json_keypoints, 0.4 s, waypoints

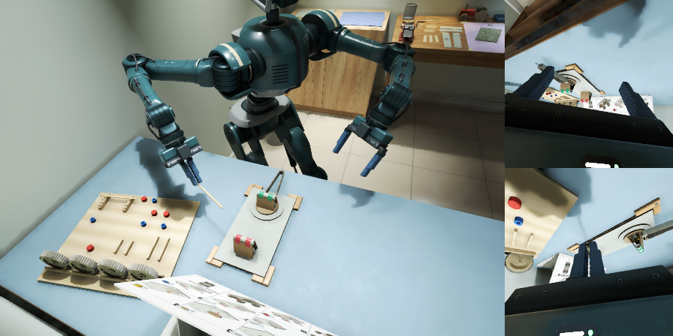R 230 -491 117, 55 2 -84, -3 100 0, 5. L 485 -107 127, -10 -56 -82, 98 -18 0, 110. Base. Camera 825 -676 712, -61 40 -69, 61 79 -9
{"right": {"points": [164.4, -493.9, 217.2, 230.4, -504.0, 116.7, 229.6, -478.9, 116.7]}, "left": {"points": [497.2, -40.4, 225.8, 548.8, -119.2, 127.1, 421.0, -95.3, 126.8]}, "base": [0.0, 0.0, 0.000]}

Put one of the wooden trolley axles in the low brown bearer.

{"right": {"points": [172.9, -471.6, 198.7, 237.4, -456.5, 98.2, 230.1, -437.8, 98.3]}}
